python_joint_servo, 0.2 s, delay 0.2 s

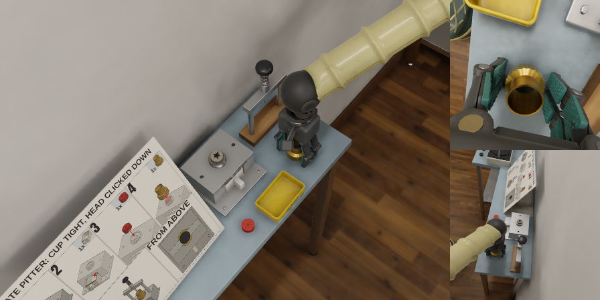R joints 111 19 63 106 -75 -66 -28, 661 70 18, 0 0 -100, 96 29 0, 62. Torso joints 526. Camera 160 470 1118, 47 -20 -86, -52 -85 -9
arm.servo_j([1.934, 0.329, 1.094, 1.854, -1.312, -1.146, -0.484])
arm.gripper.move(0.062)
torso.move(0.526)

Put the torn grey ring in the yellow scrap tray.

arm.servo_j([1.940, 0.329, 1.096, 1.855, -1.307, -1.149, -0.484])
arm.gripper.move(0.064)
